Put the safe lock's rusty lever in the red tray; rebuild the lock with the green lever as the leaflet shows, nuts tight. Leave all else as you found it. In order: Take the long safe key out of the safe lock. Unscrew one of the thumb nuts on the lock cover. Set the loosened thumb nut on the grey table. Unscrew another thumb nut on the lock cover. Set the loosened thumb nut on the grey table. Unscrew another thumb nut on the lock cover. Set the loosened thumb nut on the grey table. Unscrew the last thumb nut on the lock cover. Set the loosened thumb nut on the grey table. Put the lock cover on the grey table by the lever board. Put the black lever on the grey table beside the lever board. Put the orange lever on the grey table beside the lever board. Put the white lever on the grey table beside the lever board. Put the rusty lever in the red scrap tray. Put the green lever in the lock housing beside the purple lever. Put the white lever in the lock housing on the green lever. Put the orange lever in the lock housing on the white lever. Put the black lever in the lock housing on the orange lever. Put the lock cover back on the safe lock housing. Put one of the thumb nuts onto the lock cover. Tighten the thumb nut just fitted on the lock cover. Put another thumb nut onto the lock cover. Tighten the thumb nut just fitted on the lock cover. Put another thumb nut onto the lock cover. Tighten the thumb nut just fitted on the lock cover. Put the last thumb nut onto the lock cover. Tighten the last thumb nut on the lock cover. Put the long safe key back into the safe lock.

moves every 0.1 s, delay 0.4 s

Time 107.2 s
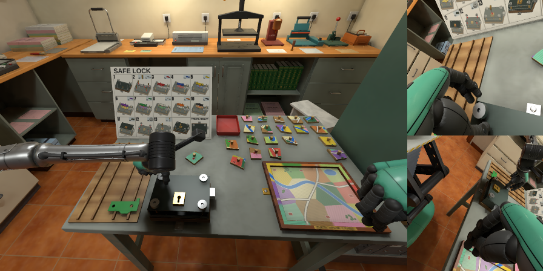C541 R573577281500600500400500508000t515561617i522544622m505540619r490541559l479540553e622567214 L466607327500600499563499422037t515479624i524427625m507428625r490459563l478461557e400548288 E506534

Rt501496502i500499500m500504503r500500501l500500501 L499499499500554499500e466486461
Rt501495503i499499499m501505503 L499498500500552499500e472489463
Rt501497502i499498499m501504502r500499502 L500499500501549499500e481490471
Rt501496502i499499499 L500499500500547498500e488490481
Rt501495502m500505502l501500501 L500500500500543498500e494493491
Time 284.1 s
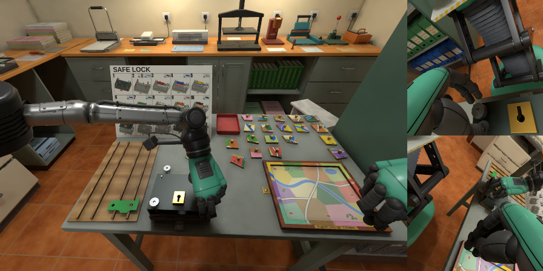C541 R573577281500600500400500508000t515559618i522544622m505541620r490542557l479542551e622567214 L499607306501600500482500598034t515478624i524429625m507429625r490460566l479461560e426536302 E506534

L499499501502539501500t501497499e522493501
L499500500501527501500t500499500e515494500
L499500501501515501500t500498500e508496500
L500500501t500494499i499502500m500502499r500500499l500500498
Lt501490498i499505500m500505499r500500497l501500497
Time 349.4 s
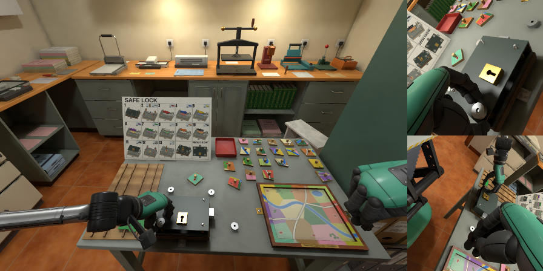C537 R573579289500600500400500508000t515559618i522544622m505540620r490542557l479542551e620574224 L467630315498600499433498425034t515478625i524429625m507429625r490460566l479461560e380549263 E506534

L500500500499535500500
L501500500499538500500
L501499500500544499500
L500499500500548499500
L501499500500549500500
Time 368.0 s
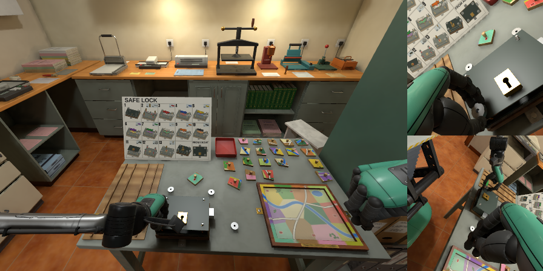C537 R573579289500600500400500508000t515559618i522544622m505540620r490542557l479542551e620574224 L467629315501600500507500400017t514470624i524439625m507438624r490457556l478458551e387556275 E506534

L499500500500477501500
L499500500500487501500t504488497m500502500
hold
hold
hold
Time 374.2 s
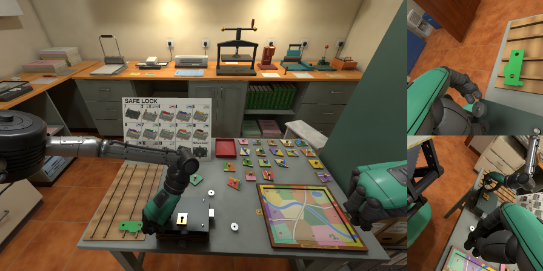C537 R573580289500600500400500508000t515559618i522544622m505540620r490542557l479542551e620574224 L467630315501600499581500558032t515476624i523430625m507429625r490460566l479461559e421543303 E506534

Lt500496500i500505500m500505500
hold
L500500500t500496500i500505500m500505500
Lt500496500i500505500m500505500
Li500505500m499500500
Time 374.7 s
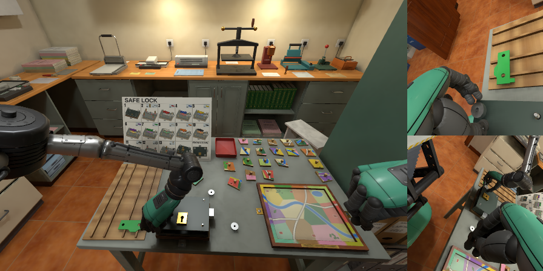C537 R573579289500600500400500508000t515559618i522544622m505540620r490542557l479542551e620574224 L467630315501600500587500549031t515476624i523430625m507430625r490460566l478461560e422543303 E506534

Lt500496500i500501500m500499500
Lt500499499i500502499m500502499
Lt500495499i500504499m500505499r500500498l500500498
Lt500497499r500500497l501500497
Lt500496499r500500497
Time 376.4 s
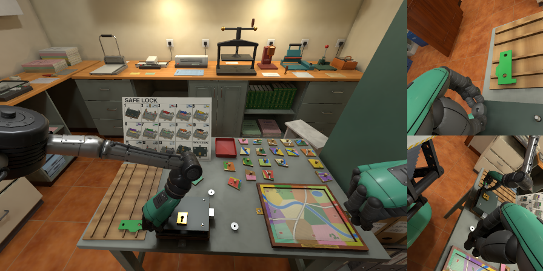C537 R573579289500600500400500508000t515559618i522544622m505540620r490542557l479542551e620574224 L467630315500600500581500558017t515469624i524438625m506436625r490459557l479459552e421544303 E506534

L500499501500463500500e483503492
L500499501500463500500t501491498e480504490
L500499500501463499500e479502489
L501500500500463499500e477502487
L501500501500463499500e477501486
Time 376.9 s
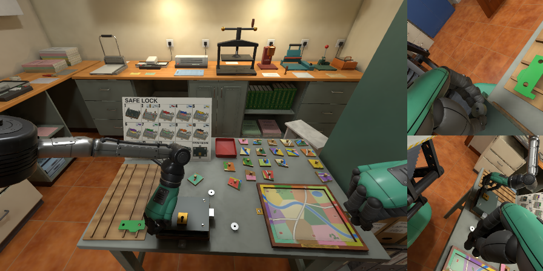C537 R573579289500600500400500508000t515559618i522544622m505540620r490542557l479542551e620574224 L468630315500600500537500593017t515469624i524438625m507436625r490457556l478458551e417546301 E506534

L500500501500463500500
L500499500500463500500
L501500500500463499500
L501500500501464499500e475497479
L501500500501464500500e477495478
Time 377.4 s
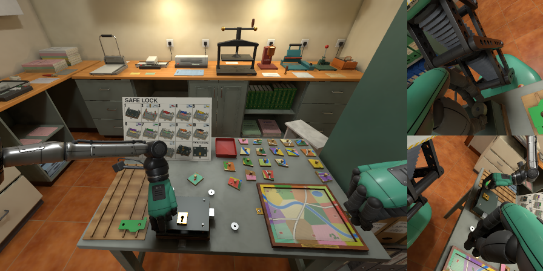C537 R573579289500600500400500508000t515559618i522544622m505540620r490542557l479542551e620574224 L467630315500600500464500593017t516468624i525437625m507436625r490457556l478458551e404547293 E506534

L501500501500463500500e478496477
L500500501500463499500e479496476
L500500501500463499500e480496476
L500500501500463500500e483495477
L500500501500463500500e485494479
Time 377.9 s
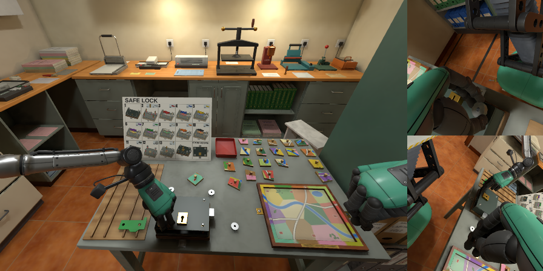C537 R573580289500600500400500508000t515559618i522544622m505540620r490542557l479542551e620574224 L467630316499600500413499550017t516469624i524438625m507437625r490457556l478458551e391547282 E506534

L500500500501463500500
L500500501501465500500
L500500501500468500500
L500500501500469500500
L500501501500468500500
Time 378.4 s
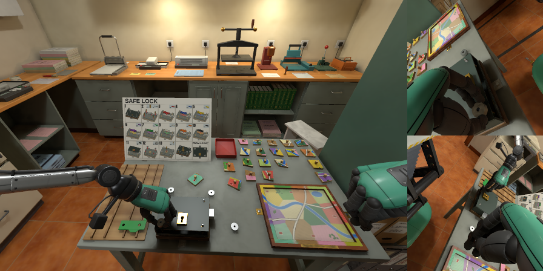C537 R573579289500600500400500508000t515559618i522544622m505540620r490542557l479542551e620574224 L467630315499600500401499485017t516469624i524438625m507437625r490457556l478458551e382543271 E506534

L500501501500467500500
L500500501500465500500
L500500501500463500500
L500500502501463500500
L500500502501463500500
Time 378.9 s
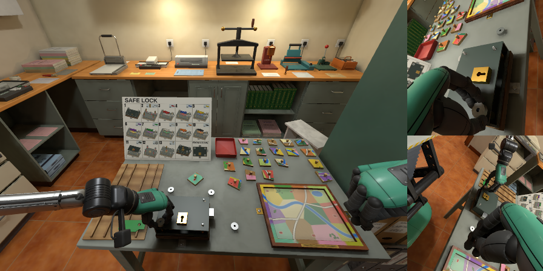C537 R573579289500600500400500508000t515559618i522544622m505540620r490542557l479542551e620574224 L467630315500600499426499433017t515469624i524438625m507437625r490457556l478458551e380545265 E506534

L500500502500462501500
L500500501500462501500
L500500501500463501500t502489497m500503499e523516527
L500500501500463501500e526516527
L500500501500463501500e528518525
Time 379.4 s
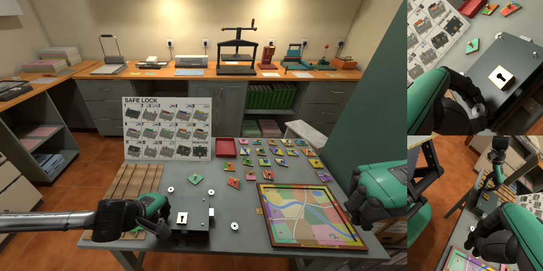C537 R573579289500600500400500508000t515559618i522544622m505540620r490542557l479542551e620574224 L467629315501600499484499401017t515470624i524439625m507438625r490457556l478458551e384552271 E506534

L500500501500465501500e527518521
L500499501499471501500
L500498501499479501500
hold
L500499500500497500500
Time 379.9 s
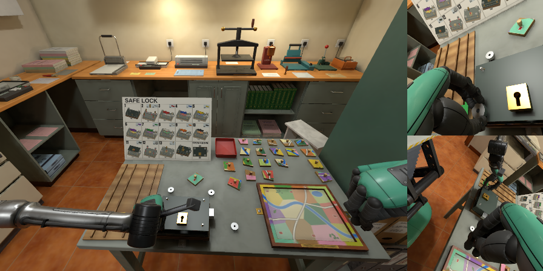C537 R573579289500600500400500508000t515559618i522544622m505540620r490542557l479542551e620574224 L467629315501600500548500412017t515470624i524439625m507438625r490457556l478458551e396561283 E506534

hold
hold
hold
hold
hold
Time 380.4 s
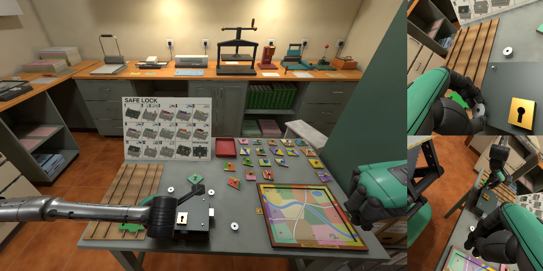C537 R573579289500600500400500508000t515559618i522544622m505540620r490542557l479542551e620574224 L467629315501600500564500423017t515470624i524439625m507438625r490457556l478458551e400564285 E506534

Lt503489497
hold
hold
hold
hold
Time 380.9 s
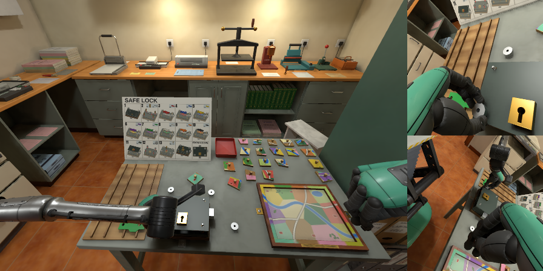C537 R573579289500600500400500508000t515559618i522544622m505540620r490542557l479542551e620574224 L467629315501600500564500423017t516470624i524439625m507438625r490457556l478458551e400564285 E506534

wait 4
L500498501
L500496501
L500494501
L499493501t501489496m500502499
L500494500500502500500
L500493500500503500500
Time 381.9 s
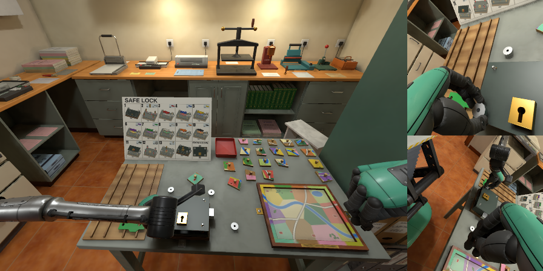C537 R573579289500600500400500508000t515559618i522544622m505540620r490542557l479542551e620574224 L467628315501600500564500423017t517470624i524439625m507438625r490457556l478458551e400564285 E506534

L500492502500505501500
L500492505500508500500t500491498i498507498m500504499
L501495513500511500500
L500498522500513500500
L500499530500515500500e494488499
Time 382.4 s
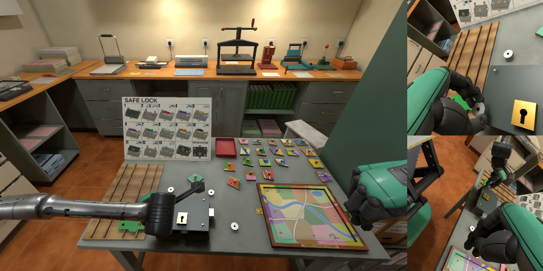C537 R573579289500600500400500508000t515559618i522544622m505540620r490542557l479542551e620574224 L467625315500600500561500421016t517469623i524438625m507437625r490457556l478458551e399562285 E506534

L500500535500517500500e494487499
L500499537500518500500e495489499
L500499537500519500500e495491498
L499500538500519499500e496493499
L499500538501518499500e498493500
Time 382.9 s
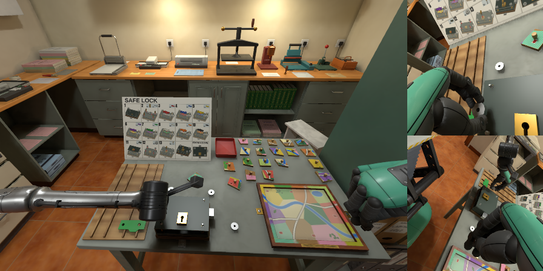C537 R573579289500600500400500508000t515559618i522544622m505540620r490542557l479542551e620574224 L467623326500600500542500409017t516469624i524438625m507437625r490457556l478458551e396557284 E506534

L499501537501518499500
L500499537501519499500
L500501537500519500500
L500500537500518500500
L500500533501517499500
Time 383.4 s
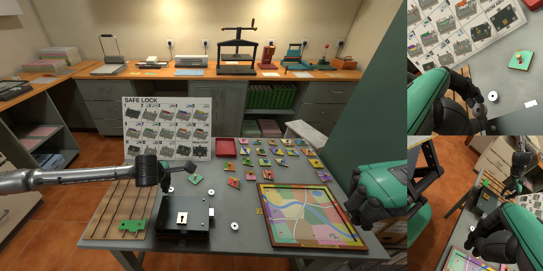C537 R573579289500600500400500508000t515559618i522544622m505540620r490542557l479542551e620574224 L467624346500600499509499400017t516469624i524438625m507437625r490457556l478458551e395553284 E506534

L500501526501516499500
L500505515501514499500
L501510506501512500500
L500513502500512500500e502499502
L500513501500512499500
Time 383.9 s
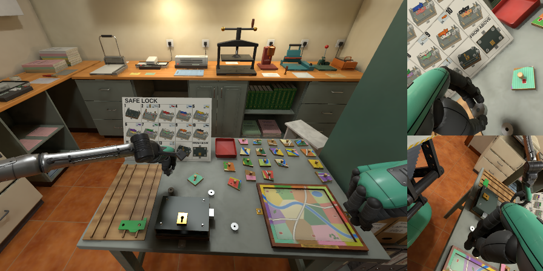C537 R573580289500600500400500508000t515559618i522544622m505540620r490542557l479542551e620574224 L466624364500600499477499403017t516469624i524438625m507437625r490457556l478458551e398552288 E506534

L499512501501512499500
L499513500500512500500
L500513501500512500500
L501513501500512500500
L500513501500512500500
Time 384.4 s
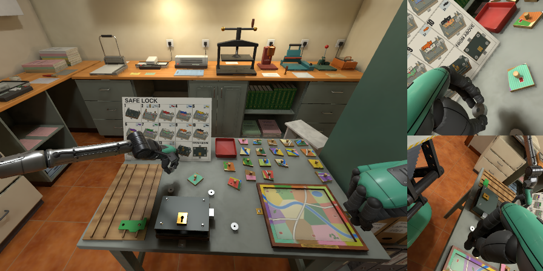C537 R573579289500600500400500508000t515559618i522544622m505540620r490542557l479542551e620574224 L467630367500600500455500411017t516469624i524438625m507437625r490457556l478458551e399553289 E506534

L500512501500512500500
L500511501500510500500
L499509501501508500500
L499507501
L500507500500502500500t500490497i499506498
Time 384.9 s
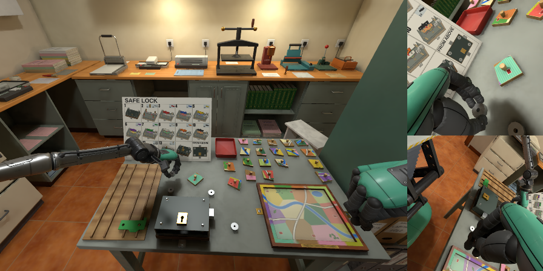C537 R573579289500600500400500508000t515559618i522544622m505540620r490542557l479542551e620574224 L467637368500600500436500423017t516469624i524438625m507437625r490457556l478458551e402555291 E506534

L500507500
L500507500
L500508500
L500507499
L500504499
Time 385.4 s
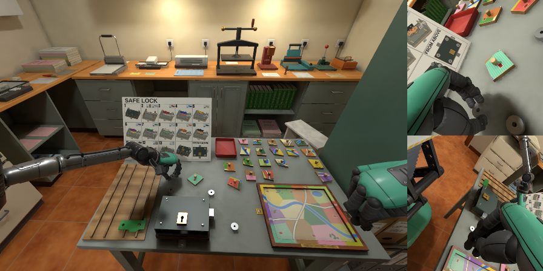C537 R573579289500600500400500508000t515559618i522544622m505540620r490542557l479542551e620574224 L467642368500600500429500430017t516469624i524438625m507437625r490457556l478458551e404558291 E506534

L500501500
hold
hold
hold
hold
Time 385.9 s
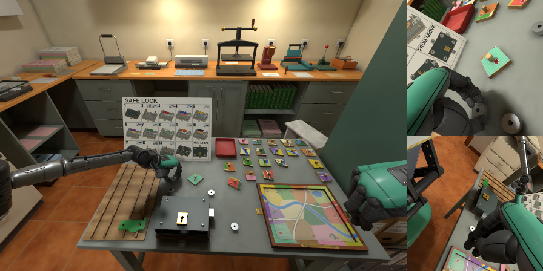C537 R573579289500600500400500508000t515559618i522544622m505540620r490542557l479542551e620574224 L467645368500600500429500430017t515469624i524438625m507437625r490457556l478458551e405560291 E506534

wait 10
Li499505499m500505498
hold
hold
hold
hold
hold
hold
hold
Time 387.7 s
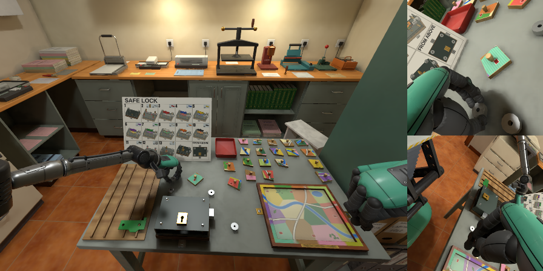C537 R573579289500600500400500508000t515559618i522544622m505540620r490542557l479542551e620574224 L467645368500600500429500430017t515469624i524438626m507437625r490457556l478458551e405560291 E506534

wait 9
Lt502491498i499506498
hold
hold
L500500500
L499501500t501492498i499504499m500503499
Lt500497500i500501500m500501500
Lt500501500i500499500m500499500
Lt500501500i500499500m500499500
Lt500502500i500498500m500498500
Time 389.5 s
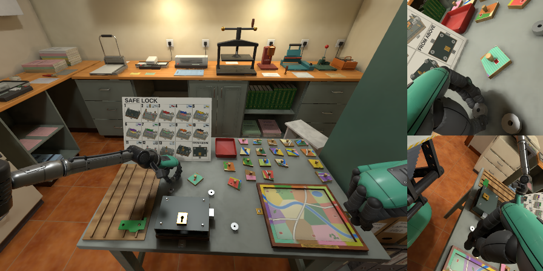C537 R573579289500600500400500508000t515559618i522544622m505540620r490542557l479542551e620574224 L466645368500600500429500430017t516469624i524438625m507438625r490457556l478458551e405560291 E506534

Lt500502500i500497500m500497500
Lt500505500i500493500m500493500r500501501l500501501
Lt499505500i500493500r500501502
Lr500502506l501502505
Li499498500r500501504l501501503
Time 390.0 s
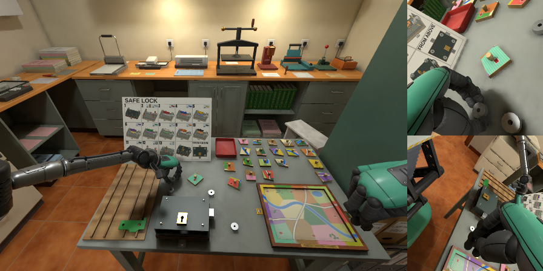C537 R573579289500600500400500508000t515559618i522544622m505540620r490542557l479542551e620574224 L466645368500600500429500430021t516472624i524436626m507435625r490457556l478458551e405560291 E506534

Lt500501500r501503504l501501505
Lr500501505l500501504
hold
Lr500499503l500500502
hold
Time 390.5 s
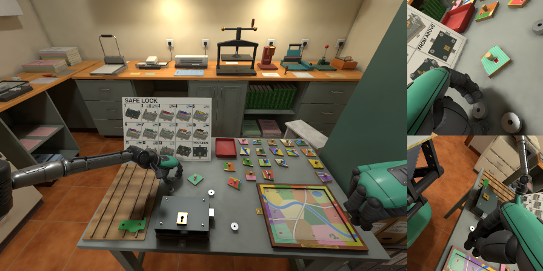C537 R573579289500600500400500508000t515559618i522544622m505540620r490542557l479542551e620574224 L466645368500600500429500430033t515477624i524429626m507429625r490459561l478460555e405560291 E506534

hold
L501492500e498493501
L501485500e495489501
L500480499500499500500
L500479496500497500500t500502500i500499500m500498500
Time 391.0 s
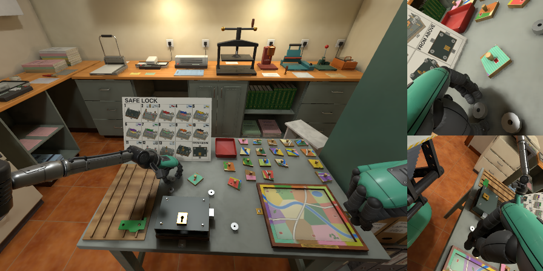C537 R573579289500600500400500508000t515559618i522544622m505540620r490542557l479542551e620574224 L466645368500600500429500430034t515477624i523429626m507429625r490460566l478461559e405560291 E506534

L502475493500493500500
L504473488499489500500t500503500i500498500m500498500
L505470484499485500500i500498500m500498500
L507469480500483500500t500502500i500498500
L509476470500482500500t500502500i500498500m500498500
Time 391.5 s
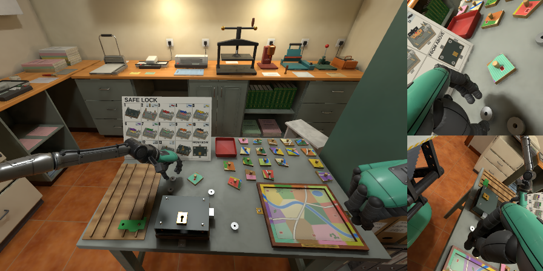C537 R573579289500600500400500508000t515559618i522544622m505540620r490542557l479542551e620574224 L467635367500600500432500426036t515478624i523428626m507427625r490460566l478461559e401553290 E506534

L512485460499483500500t500502500i500498500
L515493454499483500500
L518496451500483500500t500502500i500498500m500498500e498504496
L519498450500483500500
L519499452499484500500t500502500i500498500m500498500
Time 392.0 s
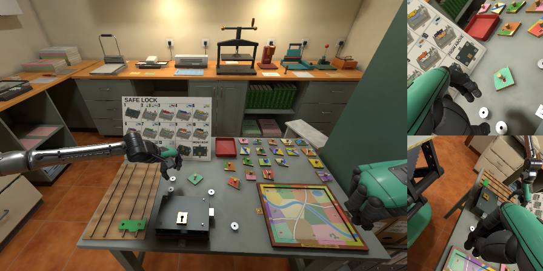C537 R573579289500600500400500508000t515559618i522544622m505540620r490542557l479542551e620574224 L470622355500600500454500411041t515481624i523425626m507425625r490460566l478461559e395549285 E506534

L517501455499485500500
L514500460499487500500
L510501468499489501500t500501500e512508509
L507504478498492501500e511506509
L504508488
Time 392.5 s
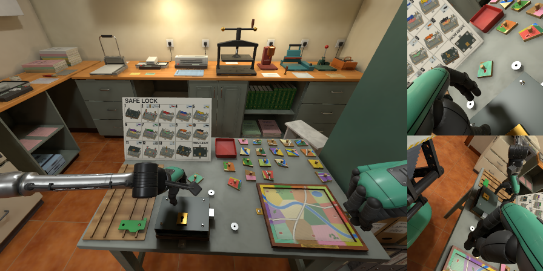C537 R573580289500600500400500508000t515559618i522544622m505540620r490542557l479542551e620574224 L480621328501600501485501401046t515484624i523422626m507422626r490460566l478461559e395554284 E506534

L501513494
L499513498
L499512499500500500500
L500507499
hold
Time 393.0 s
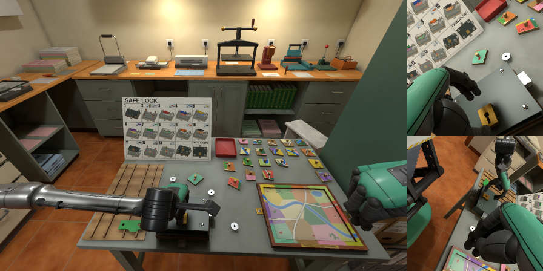C537 R573579289500600500400500508000t515559618i522544622m505540620r490542557l479542551e620574224 L483623318500600500497500400047t515484624i523422626m507422626r490460566l478461559e399557287 E506534

hold
L500500500
hold
hold
hold
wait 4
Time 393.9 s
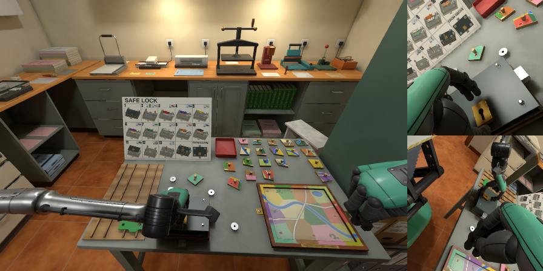C537 R573579289500600500400500508000t515559618i522544622m505540620r490542557l479542551e620574224 L483627318500600500497500400047t515484624i523422626m507422626r490460566l478461559e399559286 E506534

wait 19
L500502500
L499504500t500499500i500501500m500501500
L499505500
L499505500
L500506500t500499500i500501500
L500505500
L500503500
hold
hold
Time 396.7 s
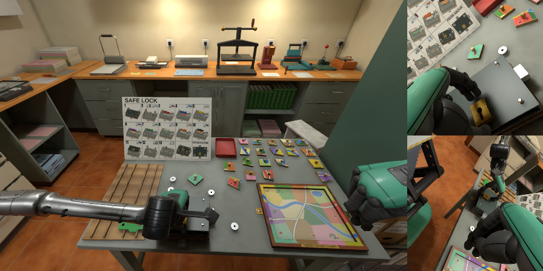C537 R573579289500600500400500508000t515559618i522544622m505540620r490542557l479542551e620574224 L483629318500600500497500400046t515484624i523423626m507423626r490460566l478461559e399560286 E506534

Lt500497500i500504500m500503500
Lt500495500i500506500m500505500
Li500506500m500505500
Lt500496500i500506500m500506500
Lt500496500i500506500m500506500
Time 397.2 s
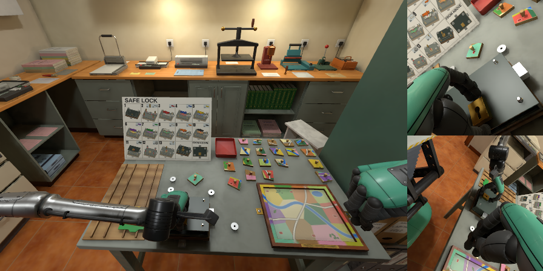C537 R573579289500600500400500508000t515559618i522544622m505540620r490542557l479542551e620574224 L483630318500600500497500400044t515483624i523424626m507424626r490460566l478461559e399560286 E506534

Lt500496500i500501500m500506500
Li500503499m499502499
Lt501489498i499507498m499505498r500500498l500500498
Lt501481495i499511497m499508496r500500497l501500497
Lt502480494i499511497m500509496r500500497
Lt502479494i499513497m500511496r500500497l501499497
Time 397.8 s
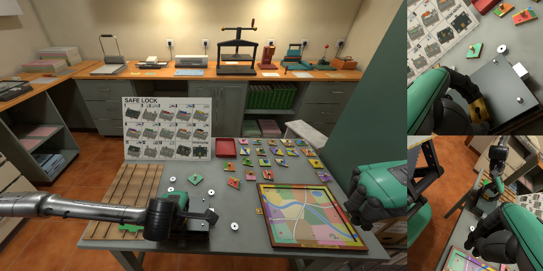C537 R573579289500600500400500508000t515559618i522544622m505540620r490542557l479542551e620574224 L483630318500600500497500400032t515478625i524431626m506431626r490460566l478461559e399560286 E506534

Lr500500497
Lr500500497l500500498
Lr500500497l500500498
hold
Lm499510497r500499497l500499498
hold
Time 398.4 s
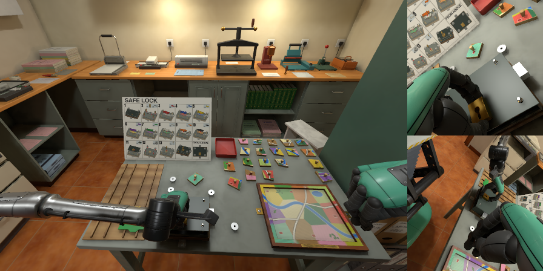C537 R573579289500600500400500508000t515559618i522544622m505540620r490542557l479542551e620574224 L483630318500600500497500400030t515477624i524432626m507432625r490460561l479460555e399560286 E506534

hold
L500498500r499499499l500499499
L500496500
L500495500
L500494500r500498499
L500494500
